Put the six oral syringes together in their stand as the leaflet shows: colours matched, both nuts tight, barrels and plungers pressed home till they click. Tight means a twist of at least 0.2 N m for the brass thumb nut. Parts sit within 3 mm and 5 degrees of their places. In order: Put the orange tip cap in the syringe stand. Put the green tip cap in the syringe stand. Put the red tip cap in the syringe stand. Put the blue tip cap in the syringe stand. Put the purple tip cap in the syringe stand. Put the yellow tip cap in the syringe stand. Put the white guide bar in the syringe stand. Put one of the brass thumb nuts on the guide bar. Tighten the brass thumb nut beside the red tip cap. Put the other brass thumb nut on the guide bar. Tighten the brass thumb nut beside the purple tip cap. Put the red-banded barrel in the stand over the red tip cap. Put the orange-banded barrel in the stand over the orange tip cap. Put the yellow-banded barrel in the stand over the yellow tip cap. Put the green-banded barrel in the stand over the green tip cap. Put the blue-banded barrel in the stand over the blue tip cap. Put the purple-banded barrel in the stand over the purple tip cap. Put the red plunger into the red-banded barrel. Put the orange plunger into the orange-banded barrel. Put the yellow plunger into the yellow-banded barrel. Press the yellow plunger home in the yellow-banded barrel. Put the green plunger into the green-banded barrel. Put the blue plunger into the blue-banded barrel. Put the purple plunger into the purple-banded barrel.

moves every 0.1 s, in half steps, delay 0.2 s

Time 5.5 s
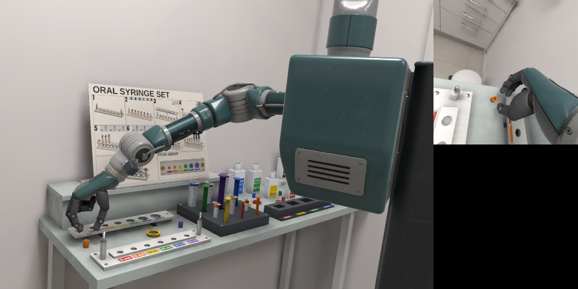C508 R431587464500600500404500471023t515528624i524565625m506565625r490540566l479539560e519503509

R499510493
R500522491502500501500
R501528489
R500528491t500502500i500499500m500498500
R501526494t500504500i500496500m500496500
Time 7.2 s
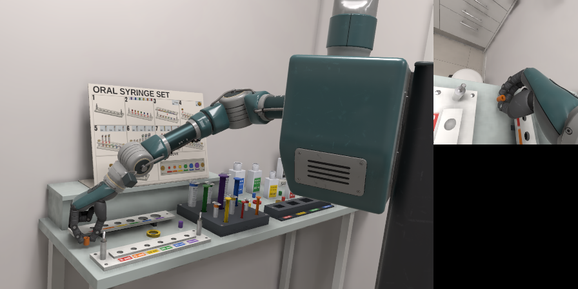C508 R432591462500600500404500471007t515534625i524558626m506553625r490540566l479539560e520506509

R592488486t502507498i499493498m500498499r500500497l501500497
R587490486t502508498r500500497
R578492486t502509497i499492497m500497499l501500498
R559496489t502510497i498492497r500500497l500500498
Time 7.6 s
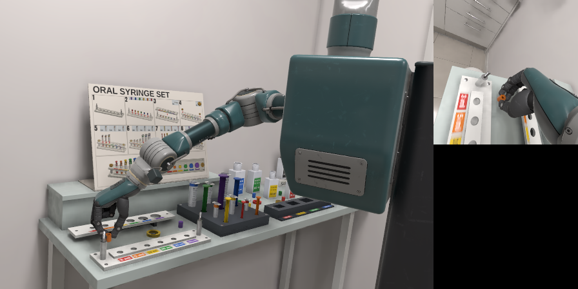C508 R452588460499600501404499471004t514536624i524558626m506552624r490540562l479539556e532506518

R541502493t502511497l500500498
Rt503510497i498492497r500501497l500500498
R506502497l500501498
Rt503508498m500499500
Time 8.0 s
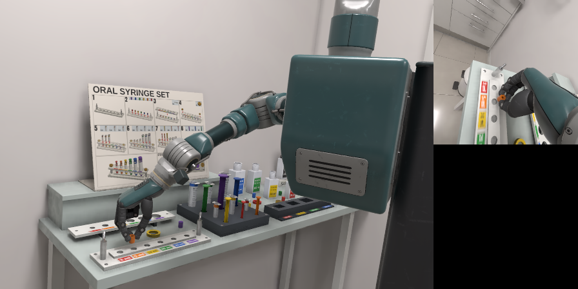C508 R461588459499600500404499471003t514537624i524558626m506551624r490540559l479539554e538507521

Rt503507498i498493498m500501500r500501499l500501499
Rl500501499
Rr499502499l500501499
R502498496
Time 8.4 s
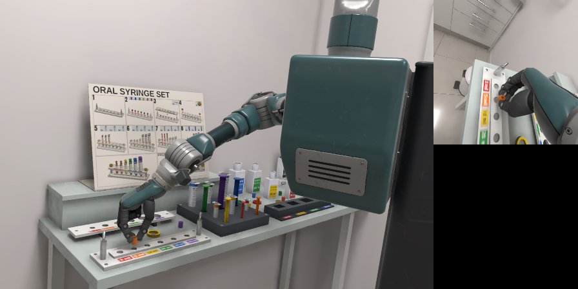C508 R461588459500600500404500471004t515536624i524558626m506552624r490541557l478541552e538507521

hold
hold
hold
R502502496495500502500i498491497m500499500
R501506498490500501500t503508498r500501499
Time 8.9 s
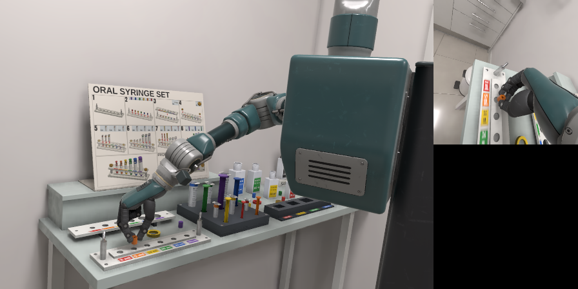C508 R461588459500600500404500471004t515537624i524558626m506552624r490542556l478541551e538507521

R502508501488500500500
R501510498488500500500t503509497
R502512496492500502500
R502512496
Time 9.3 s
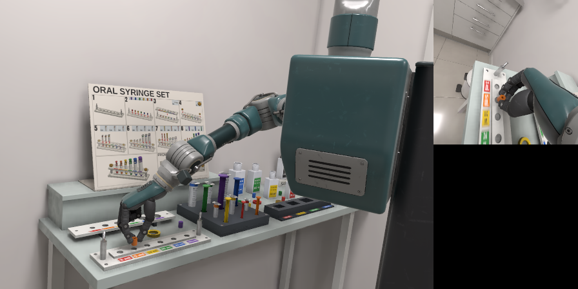C508 R461589459499600493404497471004t515536624i524558626m506551624r490543556l478541551e541509522

R501510498
R499510497
Rt502510497i498490497
Ri498490496
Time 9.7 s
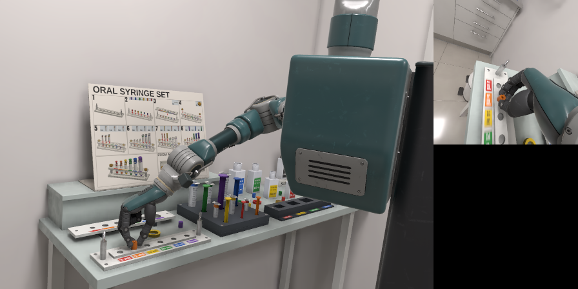C508 R461591459498600491404496471003t515537624i524558626m506551624r490543556l478541551e541511522

hold
Rt503510497
Rt503508498i499493498
Rt501503499i500498499
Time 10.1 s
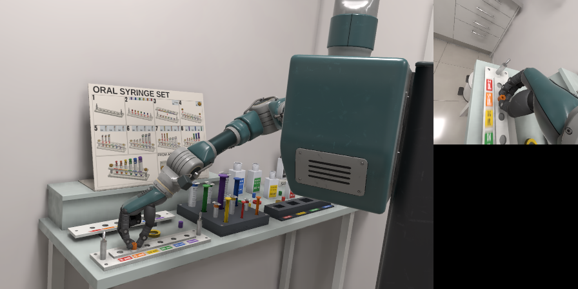C508 R461592459498600491404496471003t514537624i524558626m506551624r490543556l478541551e541511522

Rt500499500i500501500m500501500
Rm500502500
Rt500498500i499501500m500503500
Rt500498500i499502500m500503500
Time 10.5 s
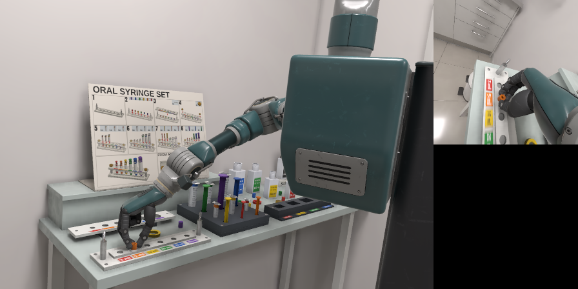C508 R461592459498600491404496471006t514535624i524559626m506552624r490543556l478541551e541511522

Rt500494500i500506500m500507501r500499501l500499501
Rt500494500m500509501r500499502l500499504
Rm500508501r500498506l500499503
Rt501498500i500501499r500499504l501499506
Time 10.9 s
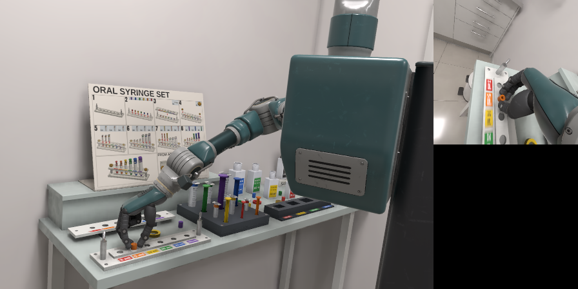C508 R461592459498600491404496471015t514531624i524563626m506558624r490542556l478541552e541511522

R501496498r500499507
R502480496m500501500l501499504e500476504
R502456496r500499503e498464504
R501426498r500500501
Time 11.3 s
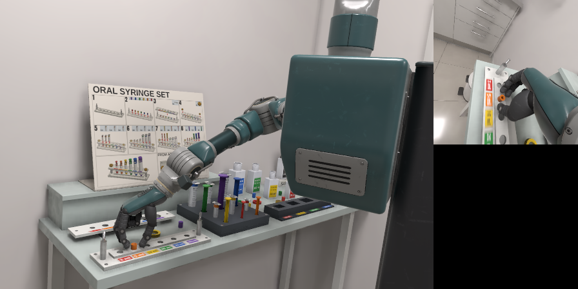C508 R461590459498600491404496471022t515528624i524565625m506564625r490541565l479539559e541509522

R508408502500502500500m500501500
R531412522501510498500
R558430543501518498500m500501500
R577454558501526498500
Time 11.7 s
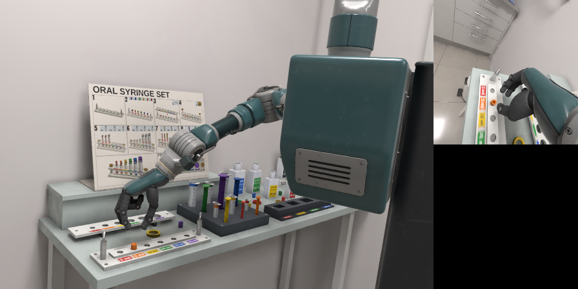C508 R462576460498600491404495473022t515528624i524565625m506565625r490540566l479539559e546498525

R585474565502528496500e611484522
R586486568503530495500
R586494568503530495500
R586498568502530496500
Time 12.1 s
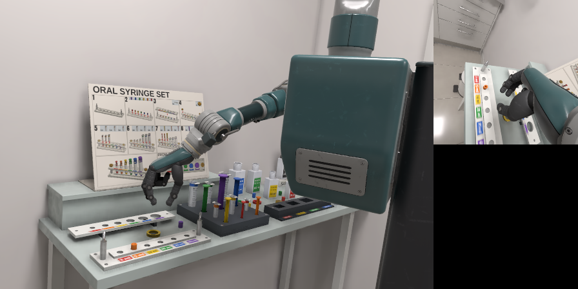C508 R478567473498600492400497491023t515528624i524565625m506566625r490540566l479539559e569495529

R587498570502530496500
R587498570502530496500
R587498570503530495500
R584498571503530495500
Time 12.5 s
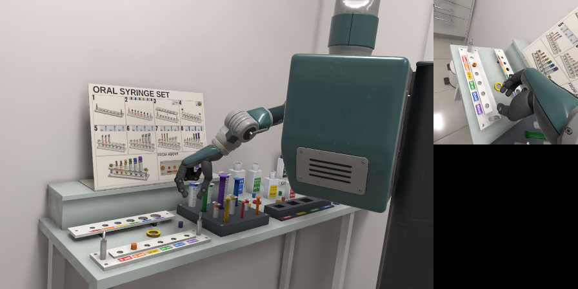C508 R499566491498600494401499517023t515528624i524565625m506566625r490540566l479539559e596497527

R581498574504530497500
R578498579504530497500e602516442
R577496581502530496500e592518441
R573496583502530496500e579516443
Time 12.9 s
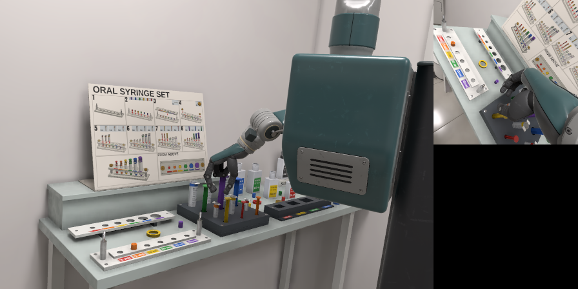C508 R514565505499600496406501535023t515528624i524565625m506566625r490540566l479539559e619500517

R572498585504530497500e564512446
R568498588504530497500e551510453
R566496588502530496500e540510460
R562496591502530496500e528510470
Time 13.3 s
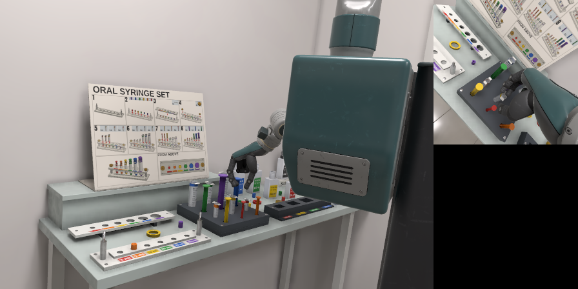C508 R532565526500600498418502557023t515528624i524565625m506566625r490540566l479539559e633503506

R560498594504530497500e519506478
R557498595504528497500e512504486
R555496596502528496500e505502496
R552494597502528496500e494498506
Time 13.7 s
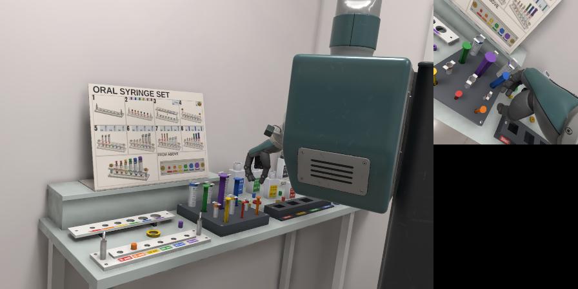C508 R544564546502600499432502574023t515528624i524565625m506566625r490540566l479539559e638504501

R548496599505528496500e489500512
R547496601505528496500
R546496600504528497500
R543496601504528497500
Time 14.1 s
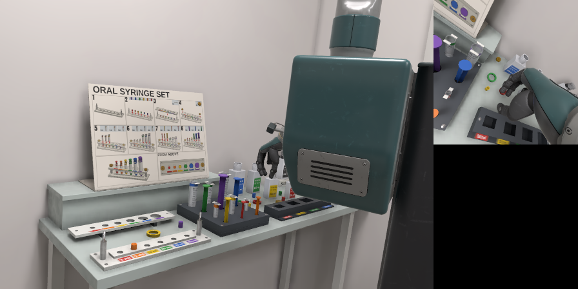C508 R555564568504600499449503586023t515528624i524565625m506566625r490540566l479539559e636504503

R543498601504528497500
R543496601504528497500e460496535
R543498601504528497500e457496536
R543502601504528497500
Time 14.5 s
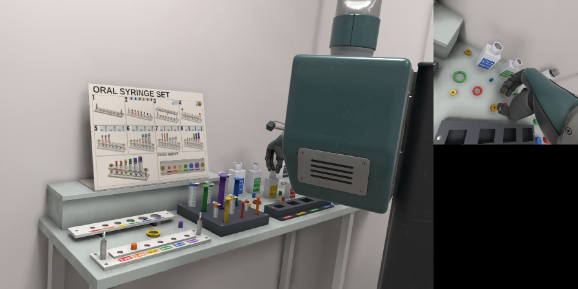C508 R563564587506600500465502594023t515528624i524565625m506566625r490540566l479539559e629502509

R541512600504526497500
R539532595504526497500
R535550585504524497500
R527564563504518497500
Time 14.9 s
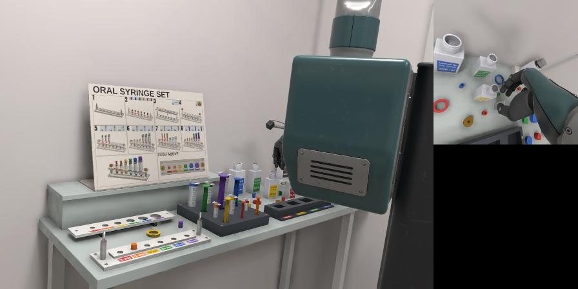C508 R573567612507600499487502599023t515528624i524565625m506566625r490540566l479539559e617500518

R517570539504512497500
R508560518
R503540504
R500518496
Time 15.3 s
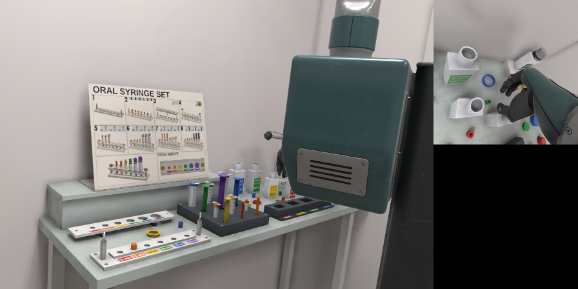C508 R577581622508600499496501600023t515528624i524565625m506566625r490540566l479539559e602501525

R501504494
hold
hold
R499498493
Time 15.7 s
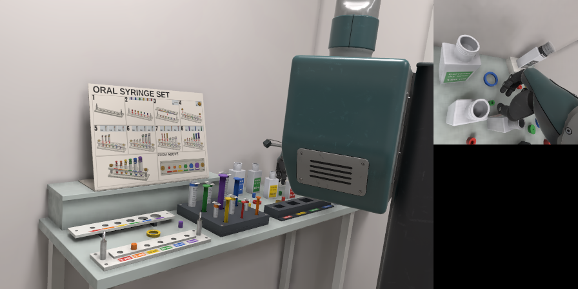C508 R578584623508600500496500600023t515528624i524565625m506566625r490540566l479539559e601502525

hold
R499506493
R499518490
R498532487501500498500
R498538487e474510506
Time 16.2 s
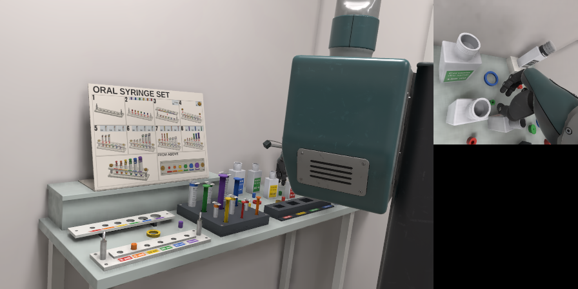C508 R577587622508600500496500600023t515528624i524565625m506566625r490540566l479539559e600503525

R499536490t500504500i500496500m500495500
R499526493
R500518491t500504500i500496500m500495500
Rt500504500i500496500m500495500
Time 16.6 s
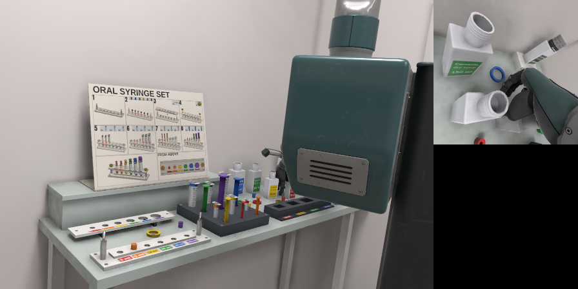C508 R577594622509600500496500600017t515531624i524562625m506562625r490540566l479539559e596505526

Ri500496500m500495500
Rt500504500i500496500m500495500
Rt500504500i500495500m500495500
Rt500499500i500501500m500495500
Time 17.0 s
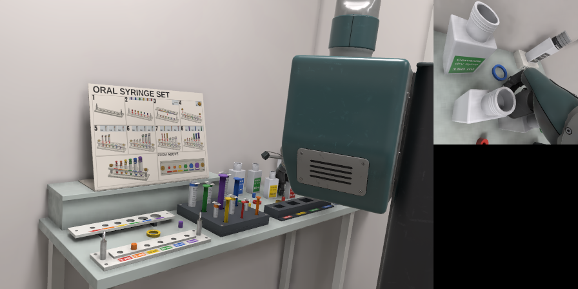C508 R577595621509600500496500600009t515534624i524559625m506556625r490540566l479539559e596506526

R499486493t500503499i499499499m500499499
R499466493t501508498i499497499m500499499r500500499l500500499
R500438491t501509497i499495498m500498498r500500497l501500497
R500410491t501507498
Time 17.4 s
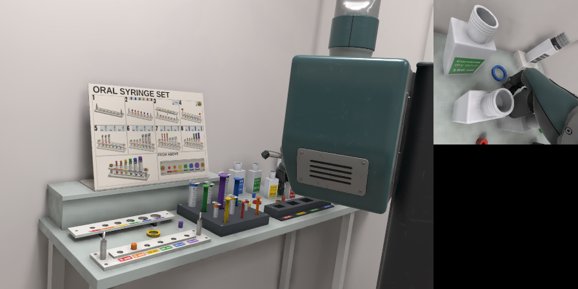C508 R577592622509600500496500600006t515535624i524559625m506554625r490540565l479539559e597504526

R495396484t501507498i499493498m500497499r500500497l501501497
R489394471t501508498r500500497l501500497
R478410449499500502500t501509497i498492498l500500498
R464434423t502510497m499498499r500500497l500500498
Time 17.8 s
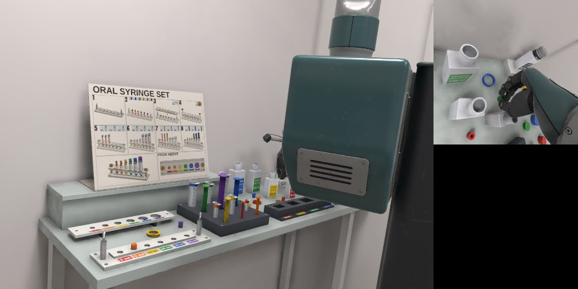C508 R576572619509600501496499600004t515536624i524558626m506552624r490540561l479539555e609499522

R453458406i498492497m499497499l500500498
R449476397t502510497r500501497l500501498
R446490395497500501500i499491497m500498499
R445498392496500503500
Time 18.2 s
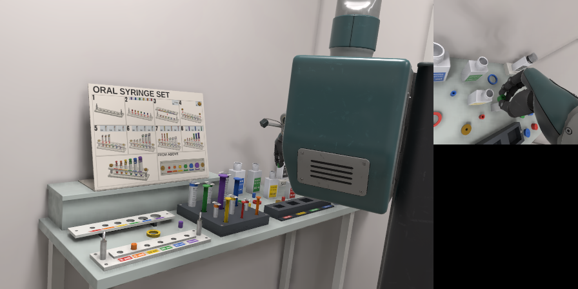C508 R568561602508600502497499600003t514537624i524558626m505551624r490540558l479540553e622501515

R445502392m500500499r500501499l500501499e518510485
R447504393
R444504394
R445506392496500503500t503509497m500499500r499501499l500501499
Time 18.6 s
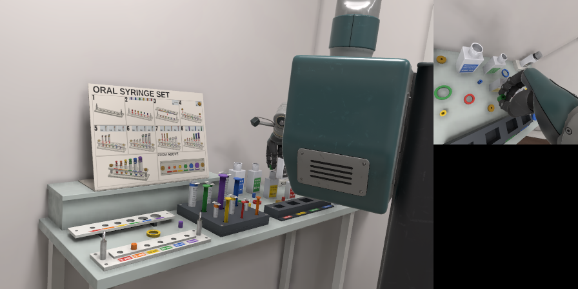C508 R556560580507600502497499600002t514538624i525558626m506551623r490542557l478541552e626502512

R442506393
R441504395t504509497i497490496r500501499
R440504397
R439504398497500501500
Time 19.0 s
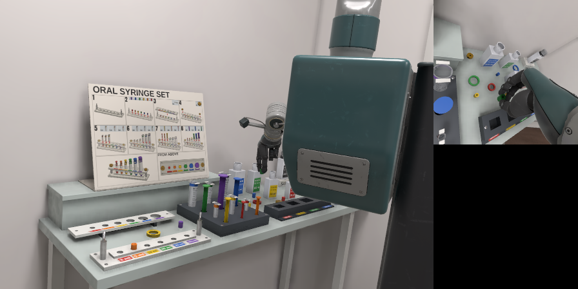C508 R543561556506600501497499600002t514537624i524558626m506550624r490543556l478542551e624501514

R436504401t504510497m501501500
R436502401
R435502403499498502500
R432500403
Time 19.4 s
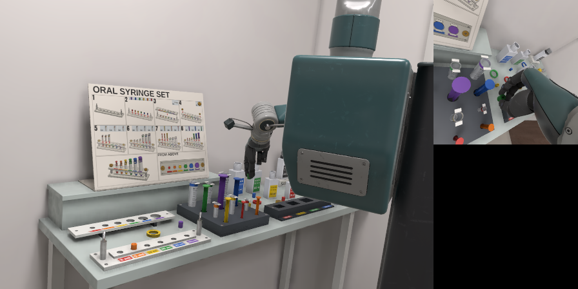C508 R532562538505600501497499600003t514537624i524558626m506551624r490543556l478542551e612499521

R431500405497500501500
R430500407
R429502409499500502500
R426502410
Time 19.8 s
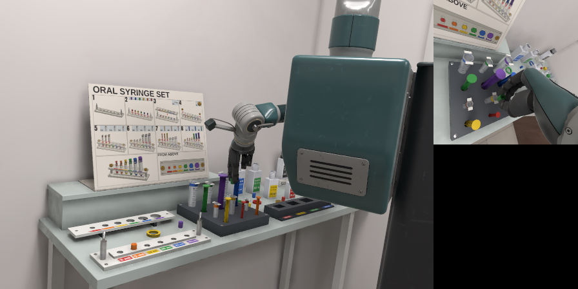C508 R517562518504600501497500600003t515537624i524558626m506551624r490543556l478542551e589498528

R425500411499500502500
R425500411
R425500411499500502500m500501501
R425504411
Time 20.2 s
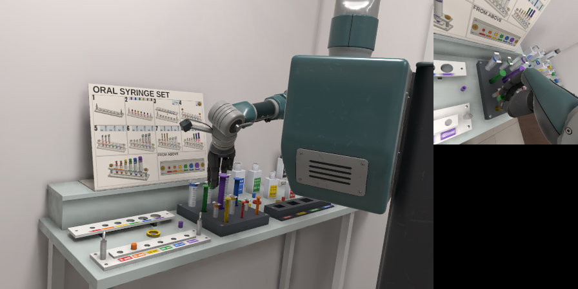C508 R499562498502600501497499600003t515537624i524558626m506551624r490543556l478542551e561499528

R426512414499500502500
R427524417
R432542424499500502500
R442566434
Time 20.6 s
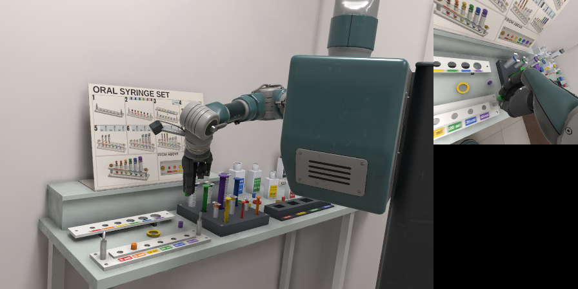C508 R485565482502600500497500600003t515537624i524558626m506552624r490543556l478542551e535503520

R458582452e411440442
R474586468e428438449
R484568487
R498554492
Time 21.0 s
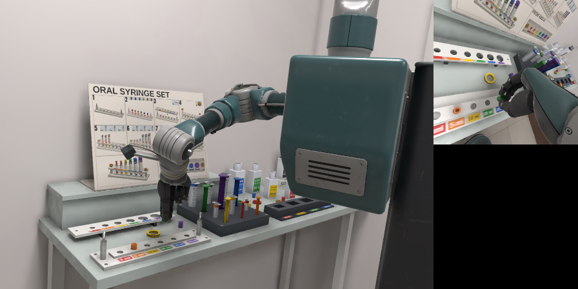C508 R475581471501600501496499600003t515537624i524558626m506552624r490543556l478542551e518499508

R500528500499500502500
hold
hold
hold
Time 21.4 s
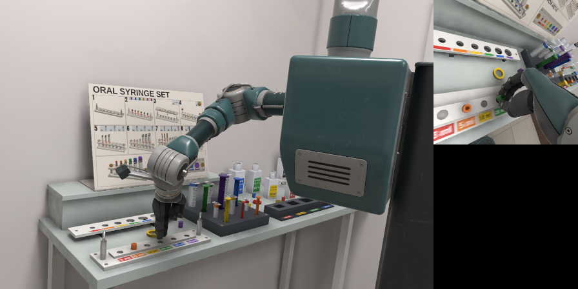C508 R475589471500600500497500600003t515537624i524558626m506552624r490543556l478542551e516504506

hold
R505502498505500503500
R507504499508500502500
R506508497508500502500
R504510497t505510497i498489496
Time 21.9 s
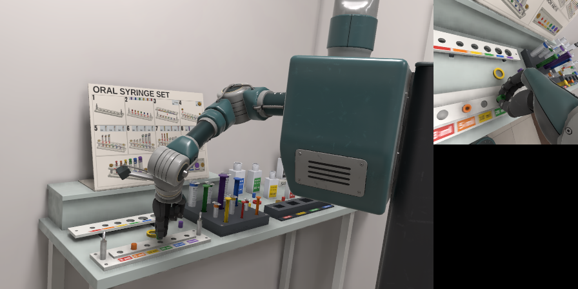C508 R475589471499600502497498600003t515537624i524558626m506552624r490543556l478542551e516504506

R504512497
R501510498
R501506498t504510497i497490496m499497498
hold
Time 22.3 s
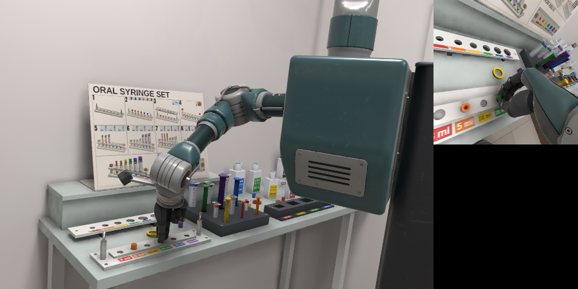C508 R476591471499600505497495600003t515537624i525558626m506552624r490543556l478542551e515506505

hold
Rt503508498i499492498m500499500
Rt501503499i500497499m500501500
Rt500499500i500501500m500502501
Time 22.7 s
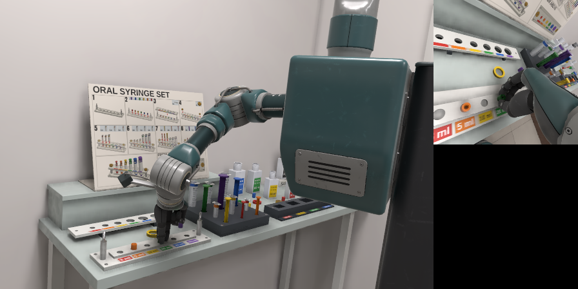C508 R476592471499600505497495600002t516537624i524558626m505549623r490543556l478542551e515506505

Rm500503501
Rt500498500i500502500
Rt500498500i500502500m500503500
Rt500494500i500505500m500508500r500499502l500499501
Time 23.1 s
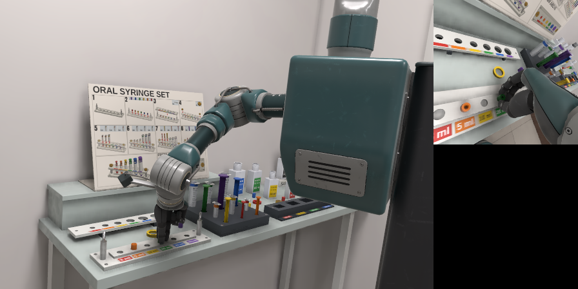C508 R476591471499600505497495600006t515535624i524560626m505552624r490543556l478542551e515506505

Rt500493500m500511501
Rt500493500m501509501r500499505l501498505
Rt500497500m501505501l501499504
R502496496t500501500r500499507l501499506
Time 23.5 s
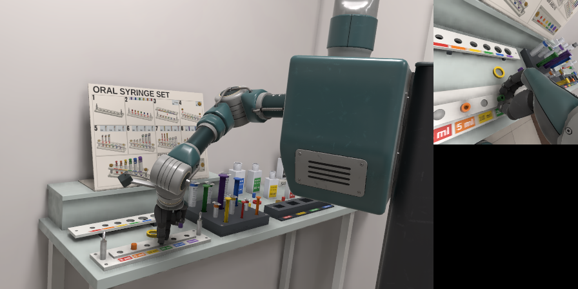C508 R476591471499600505497495600021t515528624i524565626m506562624r490542558l478540553e515506505

R500480496
R499458497r500499503l500499503
R499430497r500500502
R502406496m500501500l500500501
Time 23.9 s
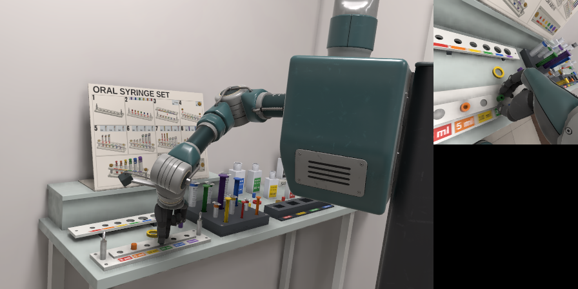C508 R476587471499600505497495600021t515529624i524565626m506564625r490540565l479539559e516504506

R510396503500502500500e512406507
R522400514502506501500t500499500m500501500e519386503
R543422535502514501500e543410521
R566450554502522501500e567452541
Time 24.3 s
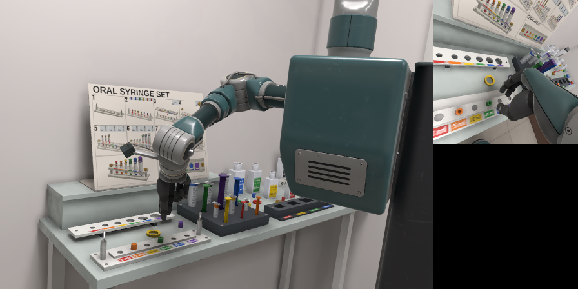C508 R478567473498600505499495600022t515529624i524565626m507565625r490541566l478539559e519485507

R578476570501526503500
R581494572501528503500
R580506571501528503500
R581514569502528501500
